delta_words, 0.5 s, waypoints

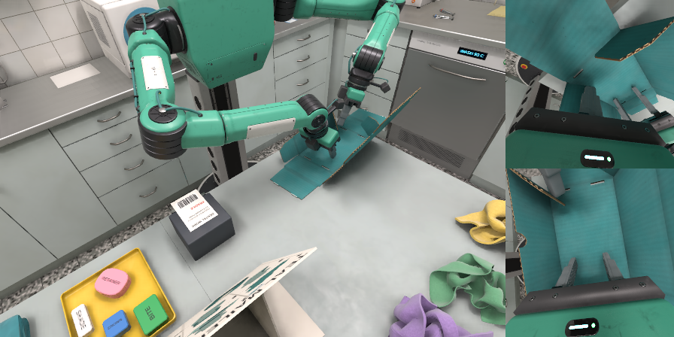R 174 608 707, 31 91 29, 69 0 -72, 50. L 245 580 819, -33 92 -19, -16 -25 -96, 0. Camera 625, -7 68 73, 100 10 0

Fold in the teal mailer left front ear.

R left 1 down 12 tipleft 1 open 1 L right 53 down 2 away 30 tipnear 1 cw 9 tipright 6 open 14
